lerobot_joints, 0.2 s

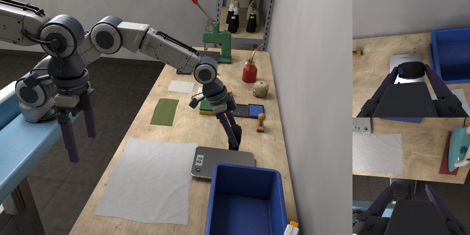R joints -10 -1 106 0 75 10, 595 -130 1231, 0 0 -100, 0 -100 0, 80. L joints 2 49 66 1 40 -2, 937 204 1068, 44 1 -90, 1 -100 0, 71. Torso joints 787. Camera 903 -640 1651, -16 83 -53, 98 19 0
{"right_j1.pos": -10.0, "right_j2.pos": -1.1, "right_j3.pos": 106.2, "right_j4.pos": 0.0, "right_j5.pos": 74.9, "right_j6.pos": 10.0, "right_grip.pos": 100, "left_j1.pos": 1.8, "left_j2.pos": 48.8, "left_j3.pos": 65.7, "left_j4.pos": 0.7, "left_j5.pos": 39.5, "left_j6.pos": -1.8, "left_grip.pos": 89, "t1.pos": 786.6}

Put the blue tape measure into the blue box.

{"right_j1.pos": -9.9, "right_j2.pos": -1.1, "right_j3.pos": 106.2, "right_j4.pos": 0.0, "right_j5.pos": 74.9, "right_j6.pos": 9.9, "right_grip.pos": 100, "left_j1.pos": -4.6, "left_j2.pos": 50.6, "left_j3.pos": 58.1, "left_j4.pos": -3.4, "left_j5.pos": 45.4, "left_j6.pos": 6.9, "left_grip.pos": 77, "t1.pos": 786.6}
